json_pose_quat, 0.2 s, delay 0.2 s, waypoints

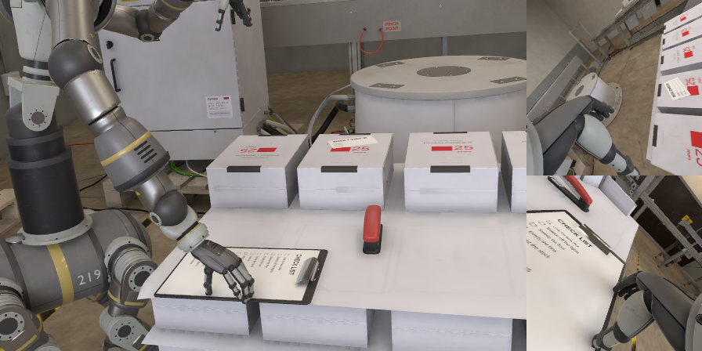R 190 -671 614, 0 0 -100, 62 -78 0, 70, tips 12 -2 104, 17 80 105, 3 81 105, -11 81 102, -23 80 90. L 590 -94 1047, 0 0 -100, -100 0 0, 81, tips 13 10 103, 18 -89 104, 3 -89 105, -11 -90 102, -24 -88 86. Camera -294 -1655 1222, 48 81 -33, 84 -54 -9
{"right": {"position": [0.190, -0.671, 0.614], "rotation": [0.002, 0.944, 0.331, -0.002], "gripper": 0.070, "thumb": [0.012, -0.002, 0.104], "index": [0.017, 0.080, 0.105], "middle": [0.003, 0.081, 0.105], "ring": [-0.011, 0.081, 0.102], "little": [-0.023, 0.080, 0.090]}, "left": {"position": [0.590, -0.094, 1.047], "rotation": [0.000, 0.707, -0.707, -0.001], "gripper": 0.081, "thumb": [0.013, 0.010, 0.103], "index": [0.018, -0.089, 0.104], "middle": [0.003, -0.089, 0.105], "ring": [-0.011, -0.090, 0.102], "little": [-0.024, -0.088, 0.086]}}

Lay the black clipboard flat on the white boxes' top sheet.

{"right": {"position": [0.192, -0.667, 0.614], "rotation": [-0.002, 0.943, 0.332, 0.001], "gripper": 0.069, "thumb": [0.012, -0.001, 0.104], "index": [0.018, 0.081, 0.105], "ring": [-0.011, 0.080, 0.102], "little": [-0.023, 0.081, 0.089]}, "left": {"position": [0.590, -0.095, 1.047], "rotation": [0.000, 0.707, -0.707, 0.000]}}
